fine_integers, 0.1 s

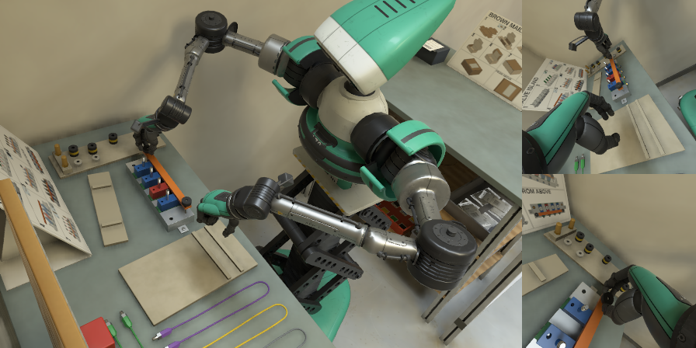R 477 -299 932, 2 1 -100, 24 -97 -1, 16, tips 11 32 124, 25 61 125, 5 65 125, -10 43 56, -22 42 51. L 446 92 1012, 1 -1 -100, -28 96 -1, 34, tips 15 -23 124, 23 -71 125, 6 -71 125, -10 -40 66, -21 -39 60. Base. Camera 800 638 1801, -46 -57 -68, -85 50 16
47710,-29854,93203,-31087,-3736,-285,1627,1073,3166,12364,2529,6076,12460,469,6511,12536,-1013,4269,5577,-2197,4159,5093,44610,9236,101209,-4423,30988,-182,3351,1496,-2266,12411,2340,-7125,12516,623,-7108,12517,-994,-4018,6611,-2104,-3910,5982,0,0,0

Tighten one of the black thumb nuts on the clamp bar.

47604,-29787,93265,-31053,-3734,-260,294,991,3164,12365,2531,5984,12462,559,6500,12535,-1028,4292,5541,-2144,4178,5169,44550,9227,101240,-4424,30983,-186,3351,1511,-2241,12413,2339,-7077,12511,622,-7112,12514,-996,-4018,6587,-2162,-3913,5922,-2,2,-1
